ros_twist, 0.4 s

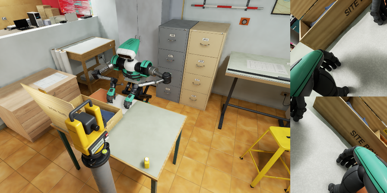R 517 16 817, 4 1 -100, 98 20 4, 56, tips 15 11 124, 21 82 125, 4 82 125, -13 83 122, -27 84 110. L 518 214 817, 4 -1 -100, -98 22 -4, 55, tips 15 -12 124, 21 -82 125, 4 -82 125, -13 -83 121, -28 -85 109. Base. Camera 1559 975 1862, -71 -38 -59, -47 88 -1

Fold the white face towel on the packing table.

right_twist: {linear: {x: 0.000, y: 0.000, z: -0.013}, angular: {x: 0.00, y: 0.00, z: 0.00}}
right_gripper: {position: 0.056}
right_thumb: {thumb_x: 0.000, thumb_y: 0.000, thumb_z: 0.000}
right_index: {index_x: 0.000, index_y: 0.000, index_z: 0.000}
right_middle: {middle_x: 0.000, middle_y: 0.000, middle_z: 0.000}
right_ring: {ring_x: 0.000, ring_y: 0.000, ring_z: 0.000}
right_little: {little_x: 0.000, little_y: 0.000, little_z: 0.000}
left_twist: {linear: {x: 0.000, y: -0.001, z: -0.015}, angular: {x: 0.00, y: 0.00, z: 0.00}}
left_gripper: {position: 0.055}
left_thumb: {thumb_x: 0.000, thumb_y: 0.000, thumb_z: 0.000}
left_index: {index_x: 0.000, index_y: 0.000, index_z: 0.000}
left_middle: {middle_x: 0.000, middle_y: 0.000, middle_z: 0.000}
left_ring: {ring_x: 0.000, ring_y: 0.000, ring_z: 0.000}
left_little: {little_x: 0.000, little_y: 0.000, little_z: 0.000}
cmd_vel: {linear: {x: 0.000, y: 0.000}, angular: {z: 0.000}}
